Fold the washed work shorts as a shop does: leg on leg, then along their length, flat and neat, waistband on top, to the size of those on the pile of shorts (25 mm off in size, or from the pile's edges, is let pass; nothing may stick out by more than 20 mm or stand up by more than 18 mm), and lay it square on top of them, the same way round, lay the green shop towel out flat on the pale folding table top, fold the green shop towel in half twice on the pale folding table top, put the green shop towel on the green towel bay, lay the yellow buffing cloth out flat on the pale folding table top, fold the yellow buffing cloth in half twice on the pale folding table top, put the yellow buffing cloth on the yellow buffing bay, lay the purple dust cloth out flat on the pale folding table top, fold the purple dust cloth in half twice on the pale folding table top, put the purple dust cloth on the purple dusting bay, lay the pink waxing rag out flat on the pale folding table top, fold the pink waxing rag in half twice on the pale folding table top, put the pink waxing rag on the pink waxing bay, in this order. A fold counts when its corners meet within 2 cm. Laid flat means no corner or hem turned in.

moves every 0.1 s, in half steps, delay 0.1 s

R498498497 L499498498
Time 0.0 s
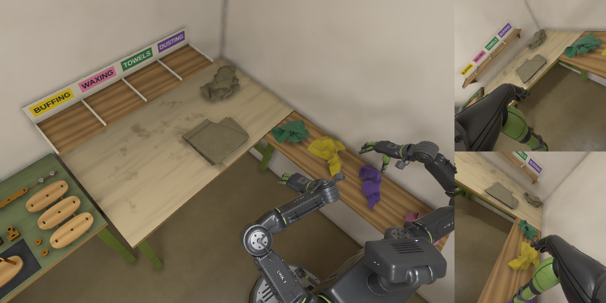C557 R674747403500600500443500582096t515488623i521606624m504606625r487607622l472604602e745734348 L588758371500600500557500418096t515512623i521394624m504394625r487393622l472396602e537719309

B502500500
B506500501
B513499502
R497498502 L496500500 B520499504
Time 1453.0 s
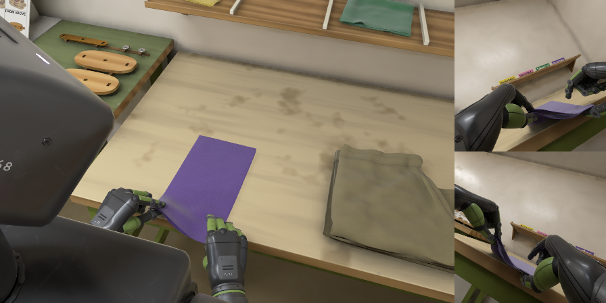C543 R496668371481546587506413548017t515524624i515570625m506543575r490540566l479539559e560648270 L470662381563555555476581447000t515460626i517446626m506455563r490457556l478458551e366658306

R500506498i500495500
R500506496t500504500i500495500
R500506496t500504500i500495500
R500504496t500504500i500495500
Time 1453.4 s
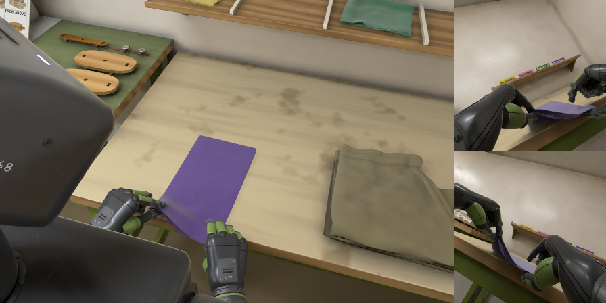C543 R496669370481546587506412548011t515528624i516564626m506543575r490540566l479539559e560648270 L470662381563555555476581447000t515460626i517446626m506455563r489457556l478458551e366658306

R500504498t500504500i500495500
R500506500t500504500i501495500
R500506498t500504500i501495500
R500504498t500504500i501495500
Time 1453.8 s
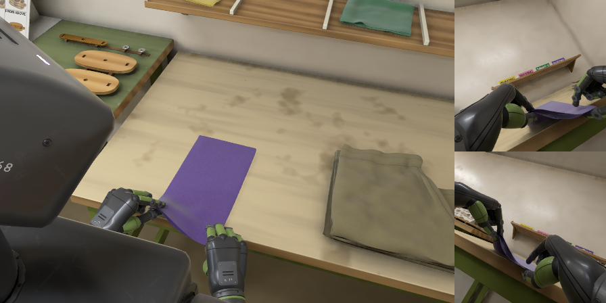C543 R496670369481546587506412548002t515533624i516557626m506544575r490540566l479539559e560648270 L470662381563555555476581447000t515460626i517446626m506455563r489457556l478458551e366658306

Rt499504500i500495500
R498500500t499504500i500495499
Rt500504500i501494499
Rt500505500
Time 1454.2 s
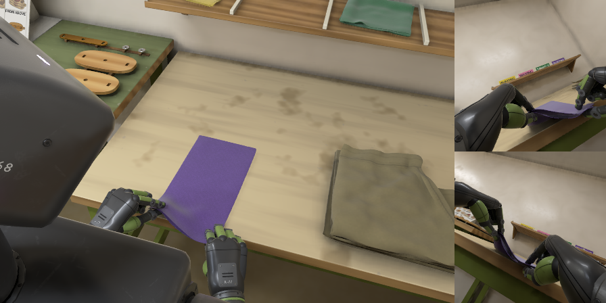C543 R496671369481546587506412548000t515536625i516553626m506544575r490540566l479539559e560648270 L470662381563555555476581447000t515460626i517446626m506455563r490457556l478458551e366658306

Rt500506500i501495499
Rt500507499i500494498
Ri500496499m500500499
Rt501509497i501491497m500500498r500500499
Rt501513495i502487495m500500497r500500497l500500497
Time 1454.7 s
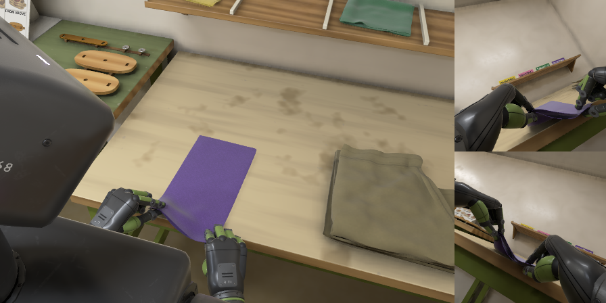C543 R496671369481546587506412548000t514538626i516554626m506544574r490540566l479539559e560648270 L470662381563555555476581447000t515460626i517446626m506455563r489457556l478458551e366658306

Rt502514495i503486495m500500497l501500497
Rm500500497r500500497
Rm500500497r500500497l501501497
Rm500500497
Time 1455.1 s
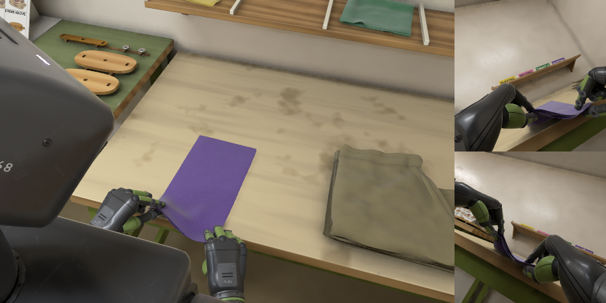C543 R496671369481546587506412548000t516538625i518553626m506544570r490540562l479539556e560648270 L470662381563555555476581447000t515460626i517446626m506455563r489457556l478458551e366658306

Rm500500497r500500497l500500498
R502498502498500500500m500500497r500501497l500500498 L500498502498500500500
R502492504492500502500m500500497l500500498 L502496502494500502500
R504484508486500505500m500500497r500501497l500501498 L502494504490500502500
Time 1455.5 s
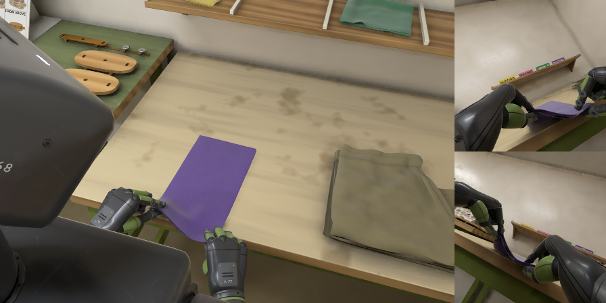C543 R496671369481547586506413549000t516538625i519553626m506544567r490541559l479540553e560648270 L470662381563556554475580446000t515460626i517446626m506455563r489457556l478458551e366658306

R504476510480502507500i500487495m500500497 L502492506486498503500
R507470512476502509500m500501498r500501498l500501499 L502490506482498505500
R507468512472502509500l500501499 L502490506480498507500
R507466514469502512500m500501499r500501499 L502488508478498507500
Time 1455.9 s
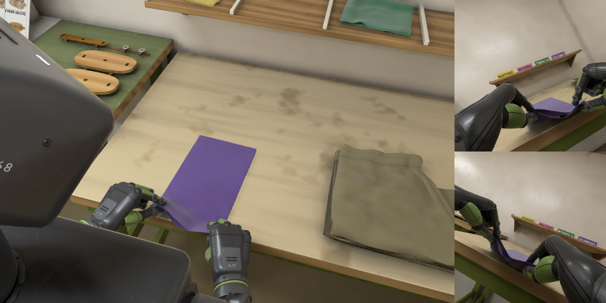C543 R497666371479559578512422562000t514538625i516553626m506544563r490542557l479541551e562646269 L470661381561563548474573437000t515460626i517446626m506455563r489457556l478458551e364656315

R507464514469502512500r499501499l500501500 L502486508476498507500
R507466512469500512500 L502482510476498507500
R507468512469502512500 L502480510472498507500
R507466512467502512500e525468555 L502478510468498508500
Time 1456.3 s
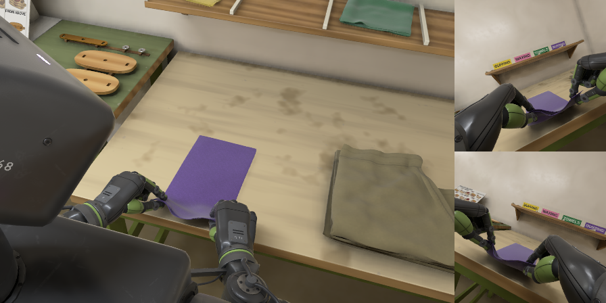C543 R499659373474573563518440578000t514538625i516553626m506545563r490542556l478542551e567642276 L471658383556574538472560425000t515460626i517446626m506455563r489457556l478458551e363654327

R502466510466502510500r500501500 L503474512468498508500
R502468508468502510500 L503472512468498508500
R502470510469502512500 L503468512466498510500
R504470510467502512500 L504466510466498510500
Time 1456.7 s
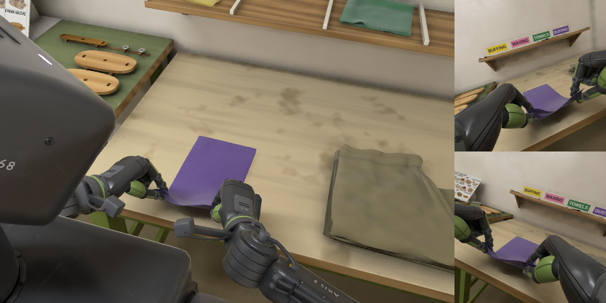C543 R499653375469584545524461589000t514538625i516553626m506545562r490543556l478542551e571636287 L471653385551584520470538413000t515460626i517446626m506455563r489457556l478458551e367651340

R504470510467502512500 L505464512468498508500e535476564
R504470510469502512500 L503466512468498508500
R502470510468502510500e504466548 L502466510468498508500
R502470510468502510500 L504466510468498510500
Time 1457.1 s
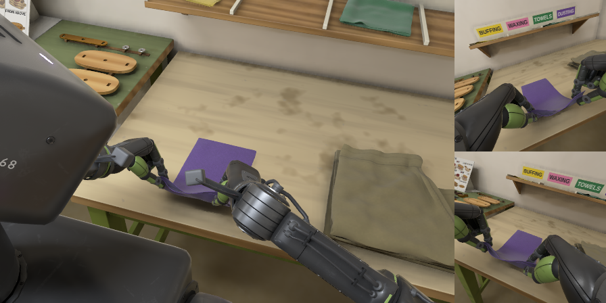C543 R500647377462589525528486595000t514538625i516553626m506545562r490543556l478542551e573630297 L472647387546589499470515406000t515460626i517446626m506455563r489457556l478458551e375646354

R505468512469502512500 L506468510468498510500
R505468512469502512500 L504470510466500510500
R505466512468500510500 L503470512466500510500
R505468512466500510500 L503470514468500510500
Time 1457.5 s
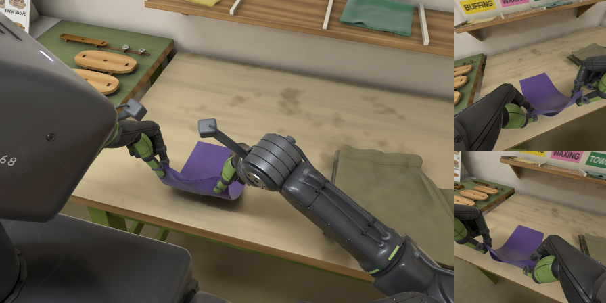C543 R501641379455589504529510595000t514538625i516553626m506545562r490543556l478542551e572623307 L473640388539589478471489405000t515460626i517446626m506455563r489457556l478458551e384641364

R505468512466500510500 L505470514468500510500
R504468510468500510500 L505470514470500509500e528456541
R504470510472498507500 L504472510472500509500e514448539
R502474508476498507500 L500476508476500507500e508452532
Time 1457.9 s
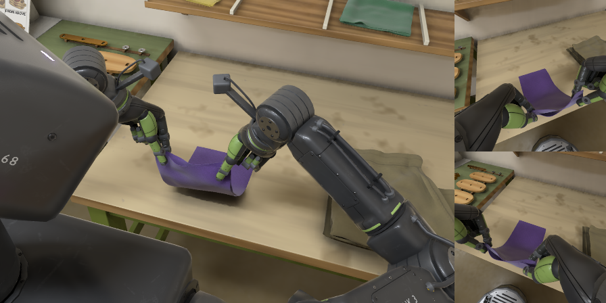C543 R502634381449584483527535590000t514538625i516553626m506545562r490543556l478542551e570618316 L474634391533584458472466410000t515460626i517446626m506455563r489457556l478458551e392633372

R500478506480500505500 L500480508480500505500e505464522
R498486504486500503500 L500488506486500505500
R498492502494500502500 L500492502
L498496498498500500500
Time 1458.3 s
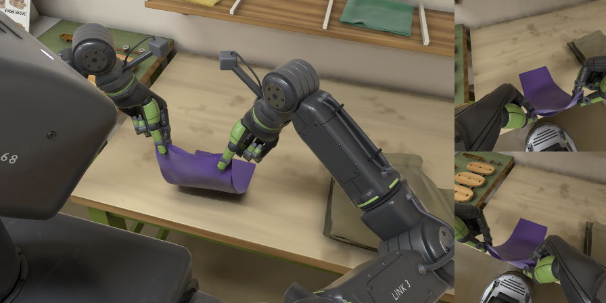C543 R502630382446579472525547584000t514538625i516553626m506545562r490543556l478542551e568614322 L474631392530579447474453416000t515460626i517446626m506455563r489457556l478458551e394626377

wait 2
R500498498
hold
R500498496 L500498496
hold
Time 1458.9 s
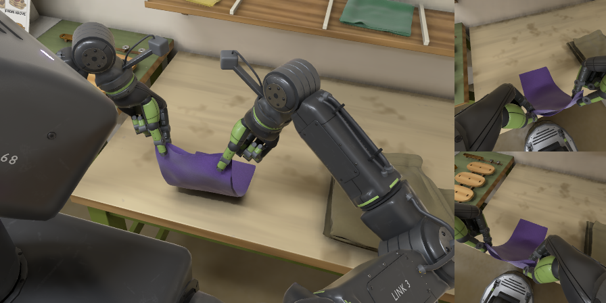C543 R502630382446579472525547584000t514538625i516553626m506545562r490543556l478542551e568614322 L474631392530579446474453416000t515460626i517446626m506455563r489457556l478458551e394625377

R498496496 L498498496
hold
hold
hold
hold
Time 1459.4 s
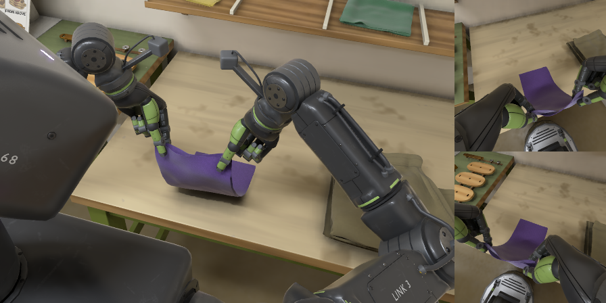C543 R502630382446579472525547585000t514538625i516553626m506545562r490543556l478542551e568614322 L474631392530579446474453416000t515460626i517446626m506455563r489457556l478458551e394626377

hold
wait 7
R504506504498502500500 L504506504500498500500e496492504
R511516512 L511516512e494488506
R519528519498504500500 L513526521498496502500e496490506
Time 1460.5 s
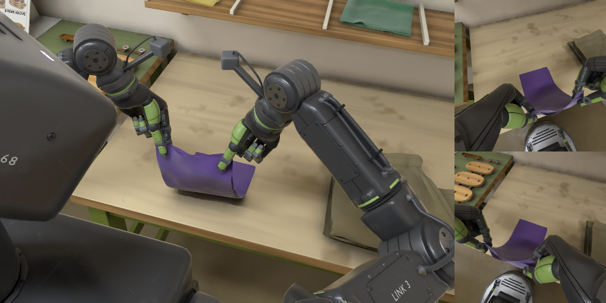C543 R503631382445579472526548584000t514538625i516553626m506545562r490543556l478542551e568615322 L475632392530579446475452416000t515460626i517446626m506455563r489457556l478458551e393625377

R525536525496506500500 L515534525496494502500
R525540527496506500500 L517538527498494500500
R519540529498506500500 L515538527498494500500
R514540531 L511538529500496500500
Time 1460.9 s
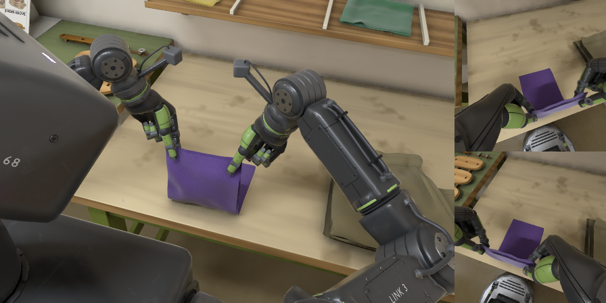C543 R508639388444578472529550582000t514538625i516553626m506545562r490543556l478542551e567617321 L479639398531578446478450416000t515460626i518446626m506455563r489457556l478458551e394625378

R512540533502502498500 L512538531
R510540536 L512538535504500500500
R510538536e486504511 L510538536
R507530528502500500500 L507530528
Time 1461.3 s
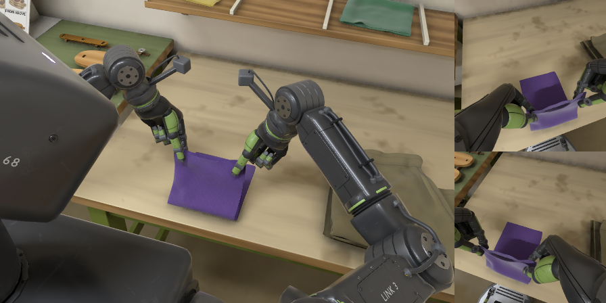C543 R511649396444578473530550581000t514538625i516553626m506545562r490543556l478542551e564620322 L481648406532578447479451415000t515460626i518446626m506455563r489457556l478458551e397626377

R503518518 L505520518
R500510506 L500510508
hold
hold
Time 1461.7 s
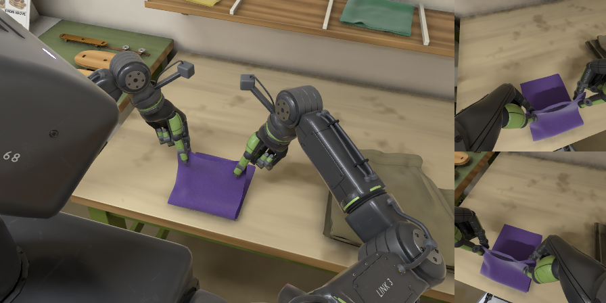C543 R512653400444578473530549582000t514538625i516553626m506545562r490543556l478542551e563620324 L482652410532579447479451415000t515460626i518446626m506455563r489457556l478458551e399627377

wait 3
R498498498
hold
R500500500 L500498500
R502506504502500500500 L502506506
R505512512 L505514514502500498500
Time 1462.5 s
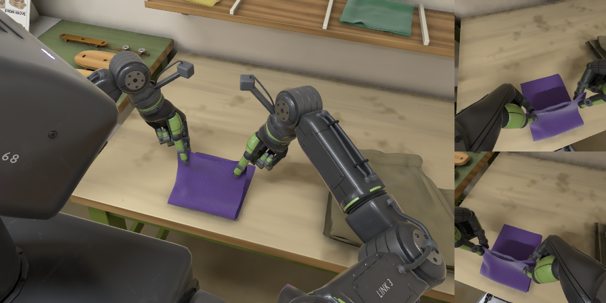C543 R512653400444578473530549582000t514538625i516553626m506545562r490543556l478542551e563620324 L482652410532579447479451415000t515460626i518446626m506455563r489457556l478458551e399627377

R511522521502500498500 L507522524
R514526531504500498500 L508528532502498500500
R514528535 L510530538504498500500
R514526535504500498500 L508530540
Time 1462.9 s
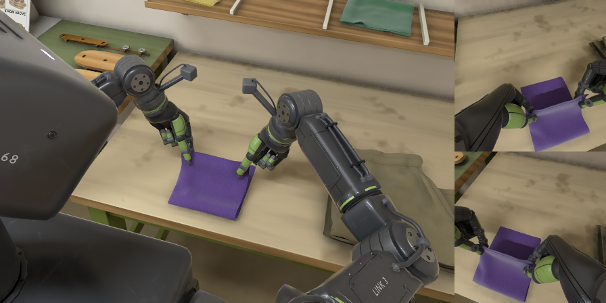C543 R514657405444579475530548583000t514538625i516553626m506545562r490543556l478542551e561621325 L484657415532579448479452415000t515460626i518446626m506455563r489457556l478458551e401627377

R512522537506500498500 L508526540506500498500
R514520535506500498500 L508520538
R511516529 L505512530506500500500
R509510520504502498500 L505506518
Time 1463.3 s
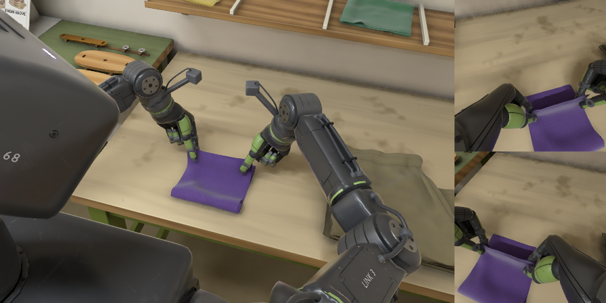C543 R517664414445580477530545584000t514538625i516553626m506545562r490543556l478542551e555622330 L487664424533580450478455414000t515460626i518446626m506455563r489457556l478458551e408626377

L500502508
hold
hold
hold
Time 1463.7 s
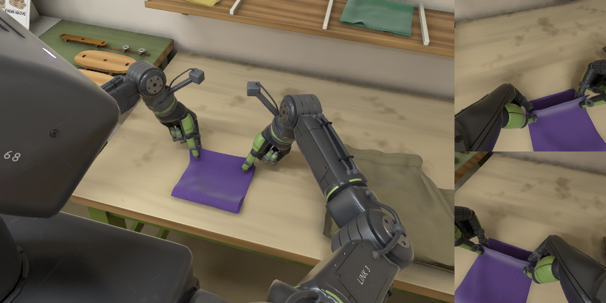C543 R517665416446581478531544585000t514538625i516553626m506545562r490543556l478542551e555622331 L488665426533581451478456413000t515460626i518446626m506455563r489457556l478458551e408626378

hold
R502498504 L498498504
R504498510 L500498510
R505498512 L501498512
R503498512 L501498512
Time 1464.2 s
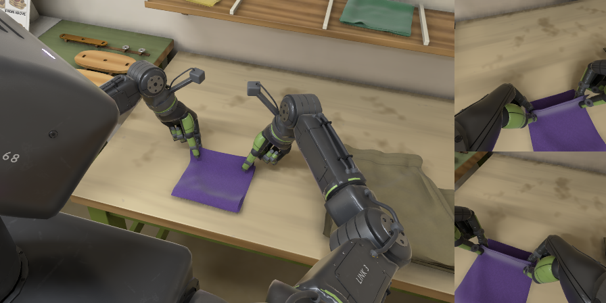C543 R518665417446581478531544584000t514538625i516553626m506545562r490543556l478542551e554622331 L488665427533581451478456413000t515460626i518446626m506455563r489457556l478458551e410625378

R505498512 L501498512502500500500
R504498510 L502498510
R502498506
hold
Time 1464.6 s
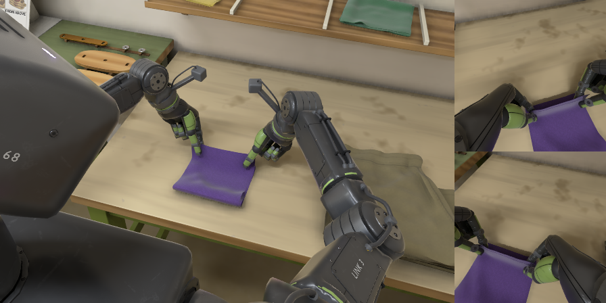C543 R518666420446581478531544585000t514538625i516553626m506545562r490543556l478542551e552621333 L489665430533581451478456413000t515460626i518446626m506455563r489457556l478458551e412624378

hold
hold
hold
R500494496t502514496 L500496498
R500492494500498500500t501508497i501493498m500499503r500499501l500499501 L500494496498500502500t501491497i500509497m500501503r500501502l500501501
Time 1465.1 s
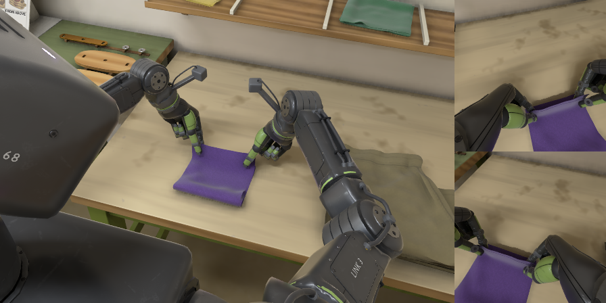C543 R519666420446581478531543585000t514538625i516553626m506545562r490543556l478542551e552621334 L489665430533581452478457413000t515460626i518446626m506455563r489457556l478458551e412624378

R498492496t501497499i500505500m500498507r500499504l501499502 Lt501504499i499496499m500501506r500501504l501502505
R498494498t501489499i498516500m500500508r501496507l501498507 L498496496500500500500t501512499i498487500m500502508r501504507
Rt501488499i498519500m500501507r500498508 L498496498t501514498i498486499m500501508r500502507l501501507
Rt500491500i499513499m500500505r500499505 Lt500511499m500501504r500501505
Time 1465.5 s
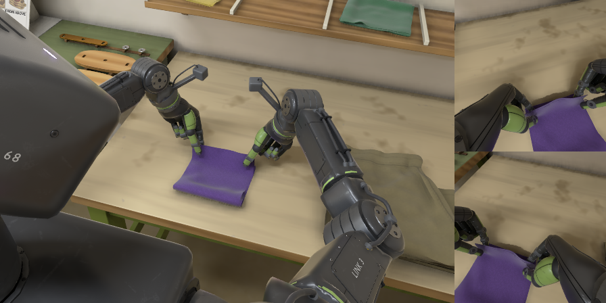C543 R519665420446581478530544585005t515532624i515561627m506544570r490540562l479540556e552620334 L489665430533581451479456413003t515467625i516439626m506457570r490460562l479461555e412623378

Rt500497500i500503499r500500502l500500502 Lt500504500m500500502r500499503
Rr500500501 Li500499500m500499502r500500502
Rm500500501 Lr500500501
hold
Ri500499500
R496496496 L500496496
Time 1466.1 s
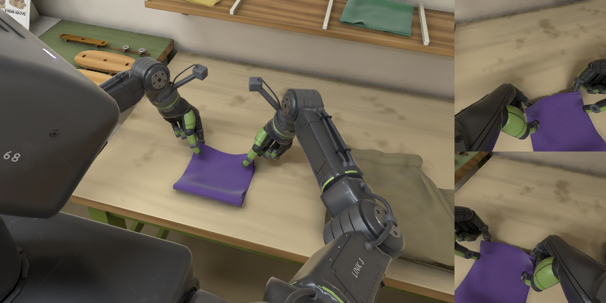C543 R519665420446581478530544585014t515527624i515568626m506544574r490540566l479540559e552620334 L489665430533581451479456413014t515473625i515432625m506456574r490460566l479461560e412623378

hold
hold
hold
R504500504502500500500 L498500504504500500500
R507500512504500500500 L499500512506500498500
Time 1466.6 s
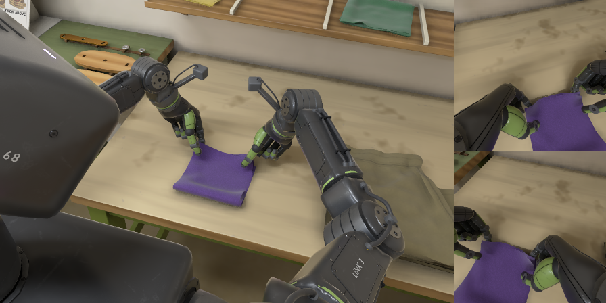C543 R518665420446581478530543585014t515527624i515567626m506544574r490540566l479540559e552620334 L489665430533581451479456413014t515473625i515432625m506456574r490460566l479461560e412623378

R509496518508500498500 L497500518508502498500
R513496519512498495500 L497498522512502497500
R515494521516498493500 L497494524516504495500
R517490521518498493500 L497490526520504495500
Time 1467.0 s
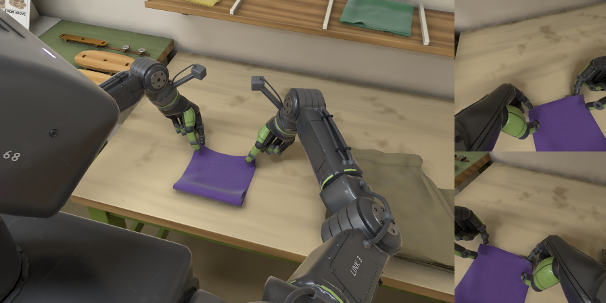C543 R521665424448584483530537588014t515527624i515567626m506544574r490540566l479540559e551620334 L489665434534584457477463410014t515473625i515432625m506456574r490460566l479461560e412623379

R519486517520496491500 L495484526522502497500
R517482511520496491500 L495480520520502497500
R510476504516498493500 L494476510518504497500
R506472500512498495500 L496472500514504497500
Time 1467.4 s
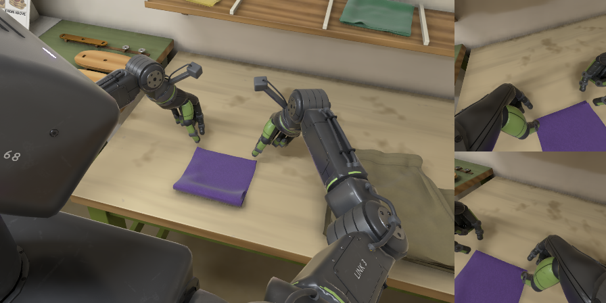C543 R525662428453588493530523593014t515527624i515567626m506544574r490540566l479540559e553620333 L488662440535588469474477406014t515473625i515432625m506456574r490460566l479461560e410623379

R502470496508498496500 L496468498510502500500e484492505
R500468496508498496500e512488497 L496468498508500500500
R500472498506498496500 L498470498506500498500
R498476498504500498500 L500478496504502498500
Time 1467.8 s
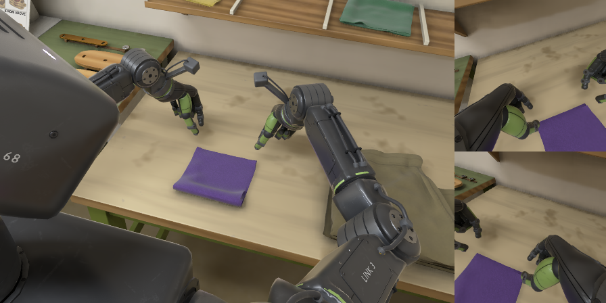C543 R526656428456590498529516594014t515527624i515567626m506544574r490540566l479540559e556619331 L488656441535590475472485405014t515473625i515432625m506456574r490460566l479461560e406622380

L500486496502502500500
R498494498
hold
hold
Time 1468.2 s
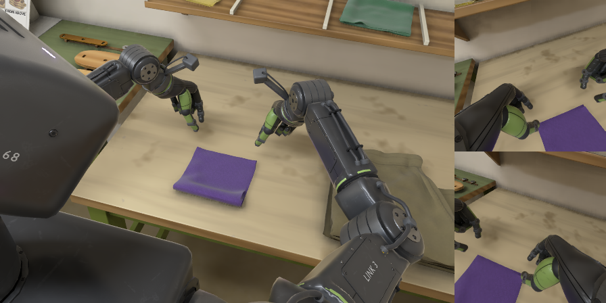C543 R526654428457590499529515594014t515527624i515567626m506544574r490540566l479540559e557618331 L488654440535590476471486405014t515473625i515432625m506456574r490460566l479461560e406621380

R489498481 L493498476
R480498459 L488498455
R473498439 L483500437
R469498429502498500500 L484500425
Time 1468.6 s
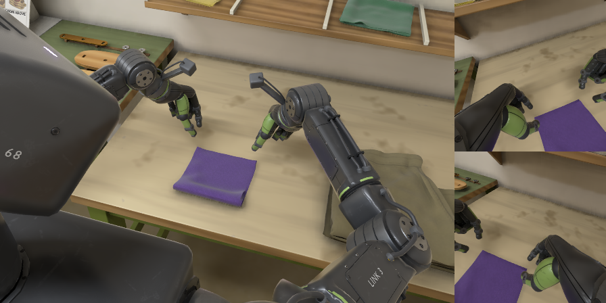C543 R523654423457590500529514594014t515527624i515567626m506544574r490540566l479540559e559619328 L486654434535590476471486405014t515473625i515432625m506456574r490460566l479461560e402624379

R464498424 L482500421500500498500
R462498424e528510459 L480500421
R465500430 L482500425
R469502437 L486502427e469514485
